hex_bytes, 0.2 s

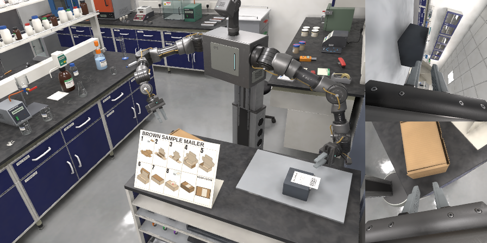R -208 966 1547, 40 82 -40, -71 0 -70, 30. L 554 1009 1112, -83 4 -56, -4 -100 -2, 24. Base. Camera 1995, -5 54 84, 100 9 0

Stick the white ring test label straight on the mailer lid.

800800800800800800BA696F7D1840800800800C7A800800800
